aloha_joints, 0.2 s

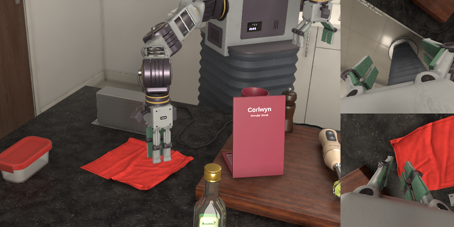R joints 71 50 -44 37 59 -94 70, 667 -674 91, 8 0 -100, -100 0 -8, 30. L joints 128 25 -105 109 -57 82 -103, 430 -6 270, 0 0 -100, 0 -100 0, 112. Torso joints 381. Camera 1790 -1124 761, -84 36 -41, 39 92 2
[2.232, 0.439, -1.836, 1.903, -0.997, 1.431, -1.799, 1.00, 1.240, 0.866, -0.761, 0.645, 1.025, -1.636, 1.223, 0.27, 0.381]

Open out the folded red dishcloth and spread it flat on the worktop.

[2.232, 0.438, -1.836, 1.903, -0.997, 1.431, -1.799, 1.00, 1.238, 0.868, -0.759, 0.649, 1.027, -1.637, 1.224, 0.27, 0.381]
